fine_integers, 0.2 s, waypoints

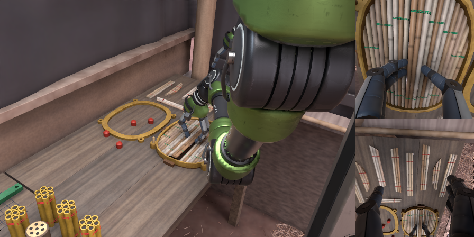R 362 -639 162, 0 0 -100, -100 0 0, 126, tips 0 -75 146, 12 74 147, -12 74 147. L 367 -274 31, 0 5 -100, 100 -9 0, 27, tips 0 21 145, 12 -22 147, -12 -23 147. Base. Camera 52 601 675, 34 -78 -53, -90 -43 5
36166,-63886,16211,-22169,22243,25,12610,0,-7485,14559,1151,7363,14674,-1151,7363,14674,36739,-27392,3124,-22961,-20935,-469,2673,0,2119,14533,1152,-2234,14650,-1151,-2294,14655,0,0,0

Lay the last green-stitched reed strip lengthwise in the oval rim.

36145,-63873,16149,-22158,22298,-11,12610,0,-7483,14560,1151,7360,14675,-1152,7360,14675,36693,-27804,3035,-23058,-21170,-66,1194,0,1824,14464,1152,-2088,14649,-1151,-2188,14634,9,9,2
